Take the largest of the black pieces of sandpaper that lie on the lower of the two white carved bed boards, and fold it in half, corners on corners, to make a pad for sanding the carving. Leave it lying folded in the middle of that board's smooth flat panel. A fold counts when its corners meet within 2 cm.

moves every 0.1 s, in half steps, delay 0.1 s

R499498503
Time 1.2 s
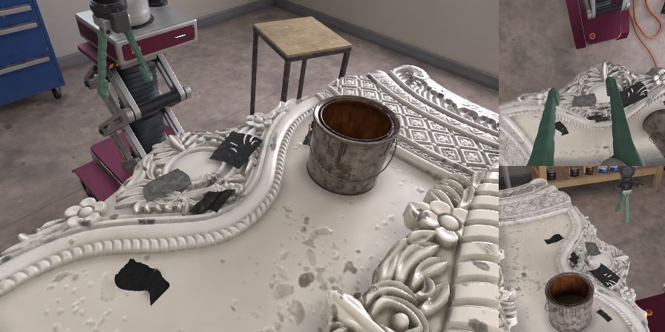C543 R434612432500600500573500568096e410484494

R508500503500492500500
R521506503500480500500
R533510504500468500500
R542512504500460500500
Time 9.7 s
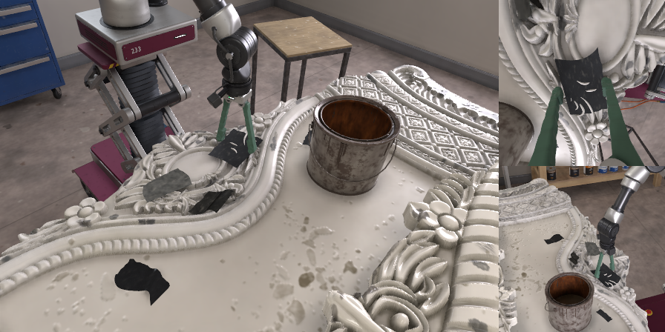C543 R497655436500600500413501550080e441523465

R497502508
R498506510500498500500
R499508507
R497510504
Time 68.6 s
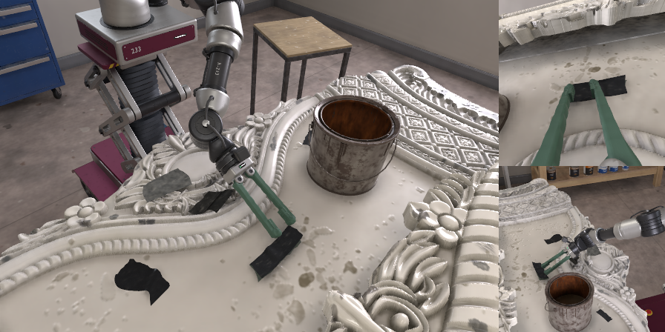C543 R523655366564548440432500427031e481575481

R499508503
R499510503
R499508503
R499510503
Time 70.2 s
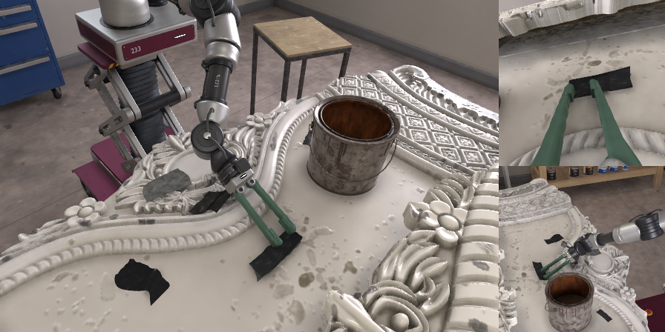C543 R524662366564548440432500427031e479580480

hold
hold
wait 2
R497504504
R497506504
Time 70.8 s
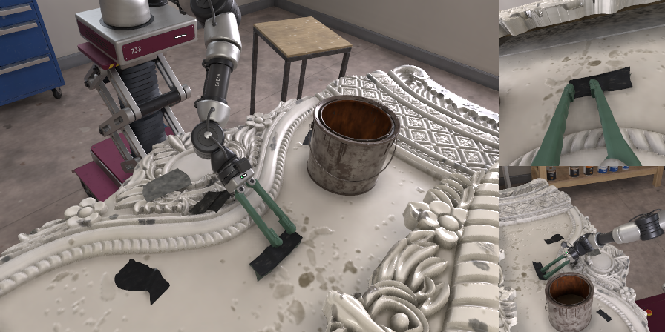C543 R524662365564548440432500427031e479581480

R497508504
R497510504501500502495
R497512504
R497512504501500502495
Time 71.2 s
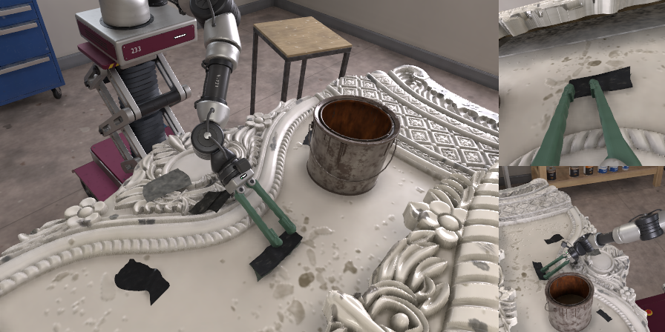C543 R525662366564548440432500427028e479581480

hold
R495512503501500502492
hold
hold
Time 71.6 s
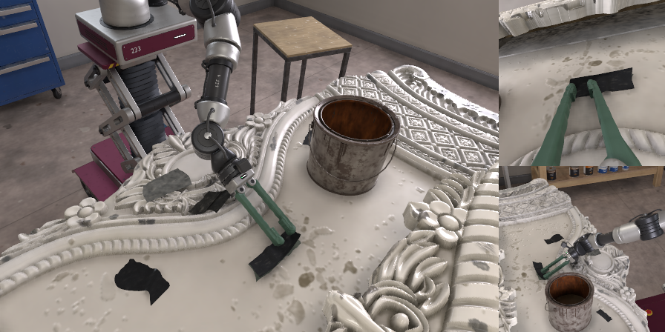C543 R525662366565548441432501427021e479581480

R495514503
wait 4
R496498502501500502503
R495494503
R493486504499500503500
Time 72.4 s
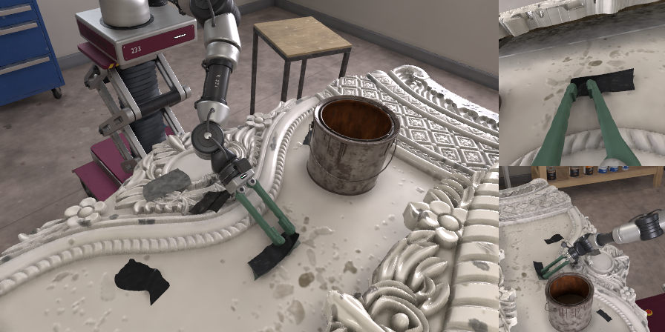C543 R525662365564548441432501427024e479580480

R492472506499500503508
R484462508
R473462509
R479474506
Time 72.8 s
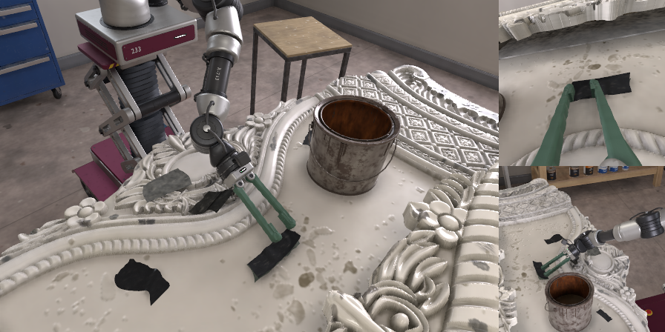C543 R522656366564549440432499427032e481574481

hold
hold
R496502493503506496500
R496506484504510494500
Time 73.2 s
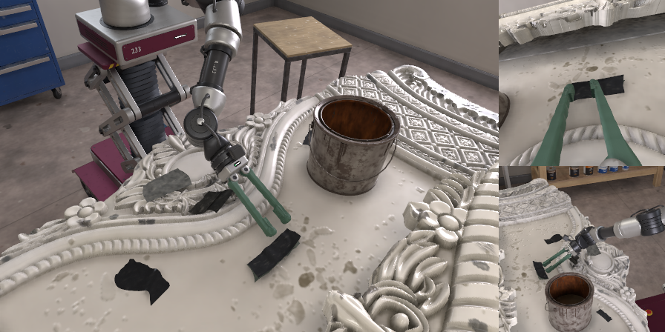C543 R521654366564549440432500427032e481574481

R499514485
R500518496502502499500
R499512503
hold
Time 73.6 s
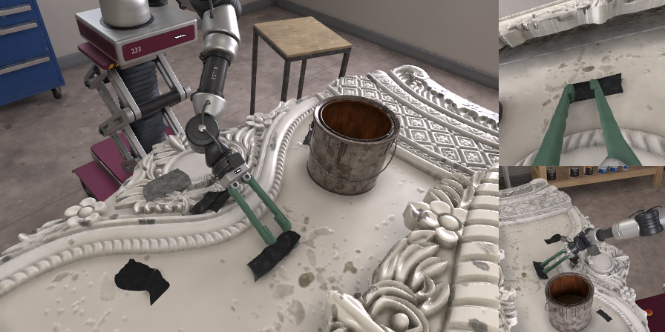C543 R521658363562548439429503430032e479577479

hold
hold
R499500503
R499506503
R499510503
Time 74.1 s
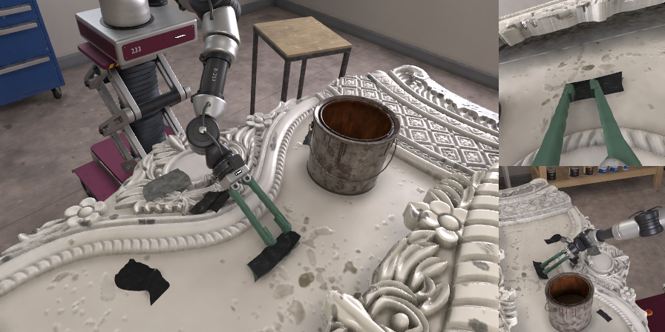C543 R521658363562548439429503430032e479577479

R500510504
R499508503
R499510503
R499510503
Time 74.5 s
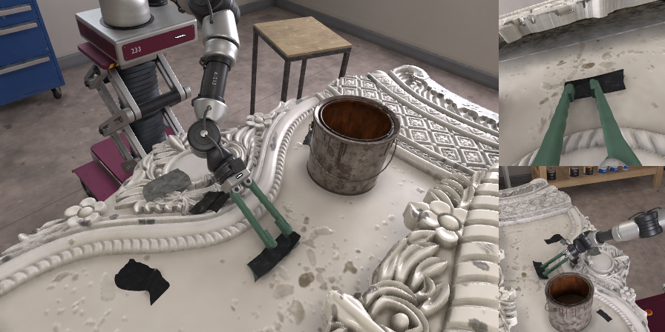C543 R522660363562548439429503430032e478579479

R497508504
R497510504
R497512504
R497498504500500500500
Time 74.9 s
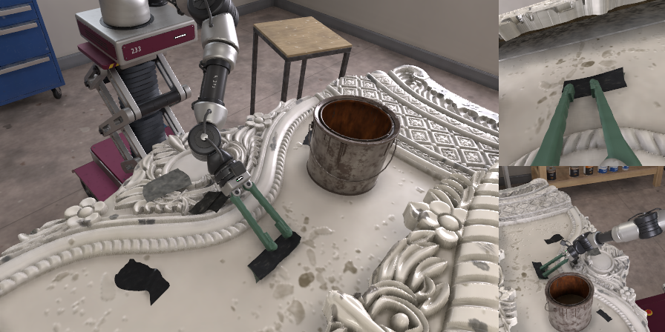C543 R522662363562548438429503430032e478581478

hold
hold
hold
hold
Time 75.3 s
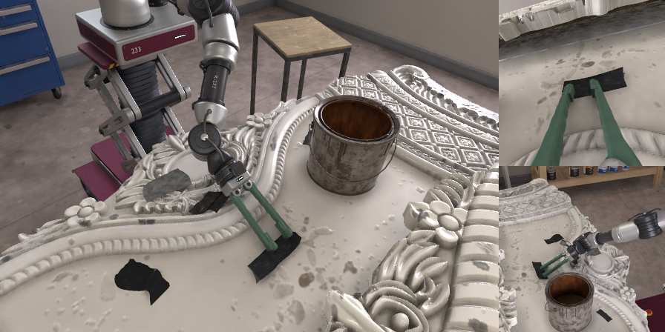C543 R522662363562548438429503430032e478581478

hold
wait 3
R496504504
R496506504
R496510504
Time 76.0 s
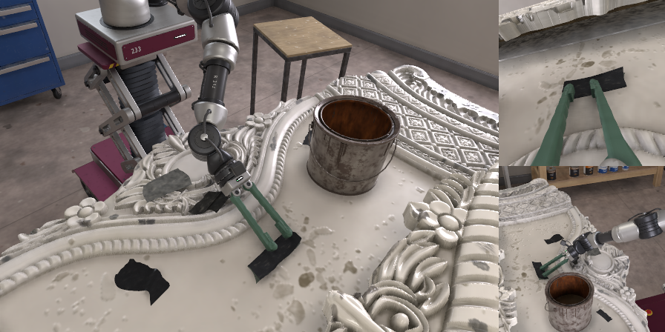C543 R522662363563548438429503430032e478581478

R497512504501500502500
hold
R496512506503500501496
R496514504
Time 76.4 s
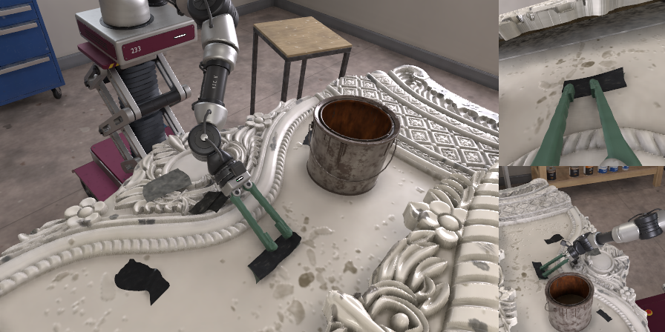C543 R522662363562548438429502430032e478581479

hold
hold
R498514505503500501495
hold
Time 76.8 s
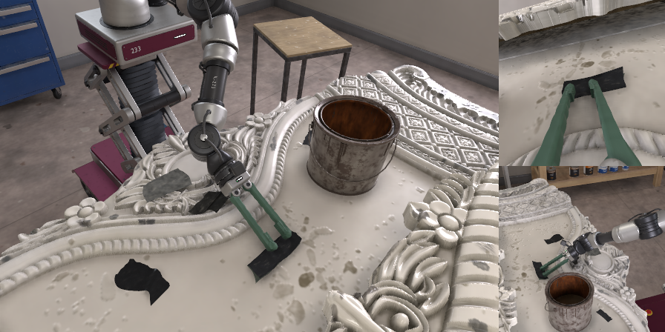C543 R522662362562547438429502430026e478581478

R499514507503498501494
hold
hold
R496516506
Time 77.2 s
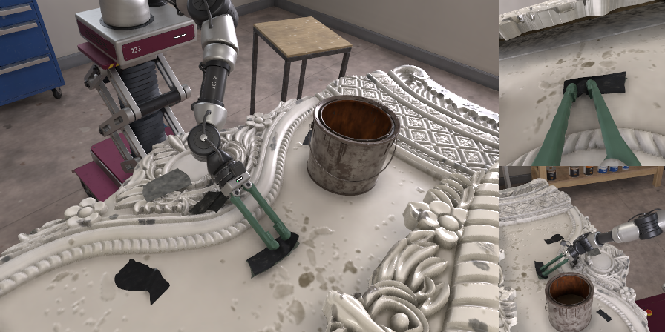C543 R522662363563547438429502429021e478581478

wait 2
R497498504503500501503
R496494506
R496486506
R492474506502500499508
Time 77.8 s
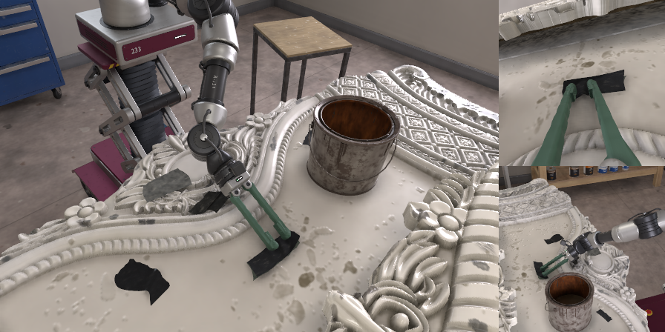C543 R522662363562548439429502430024e478580479

R470462495501502502500
R451462486500502504500
R462474490
R484490499501500502500
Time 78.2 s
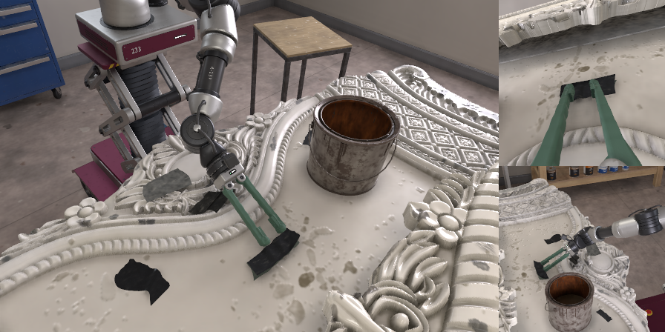C543 R515654361561549438428501430032e478574478

hold
hold
R512496492499498498540
R524496481498498496540
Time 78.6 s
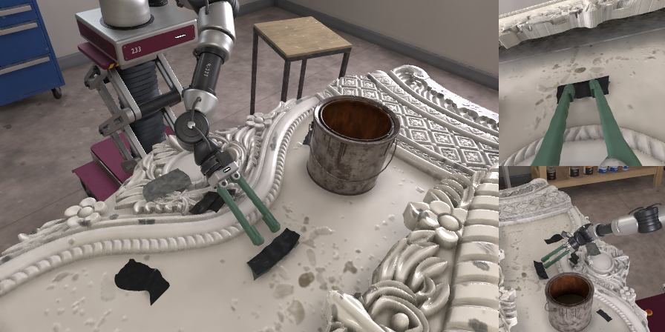C543 R515654360561550438428501430032e477574477

R521504483499498498540
R510512493500498500539
R506516499
R502518499
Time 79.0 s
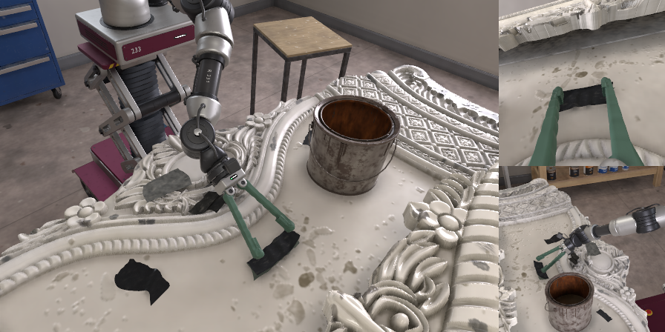C543 R519656357562549439430501429092e474578474

R498512501
hold
hold
R496498506
